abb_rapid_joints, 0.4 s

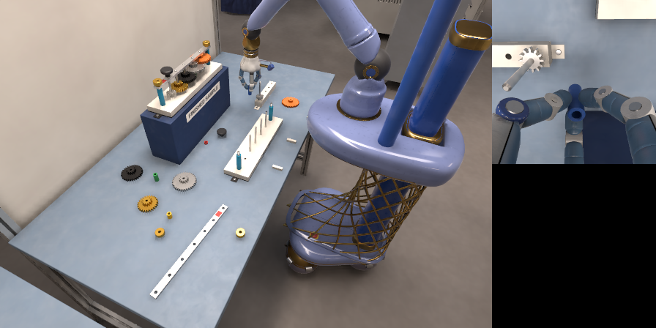R joints -6 37 -14 104 13 40 -77, 525 -37 122, 1 0 -100, 46 89 1, 10, tips 0 -11 146, 13 7 146, -12 7 146. Torso joints 590. Base. Camera 14 1005 822, 32 -62 -71, -89 -45 0
MoveAbsJ [-6.1,37.1,-13.8,104.0,13.1,39.8,-77.5], vmax, fine, tool0;
g_MoveTo 10.2;
Set_thumb [0.0,-11.2,145.9];
Set_index [12.6,6.8,145.6];
Set_middle [-11.9,6.9,145.8];
Set_torso [589.5];
Set_base [0.0,0.0,0.0];

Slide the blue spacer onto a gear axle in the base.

MoveAbsJ [-16.4,23.5,-14.9,119.8,9.8,37.9,-67.5], vmax, fine, tool0;
g_MoveTo 0.0;
Set_thumb [0.0,-0.3,140.0];
Set_index [-1.8,-0.4,137.4];
Set_middle [2.4,-0.6,136.9];
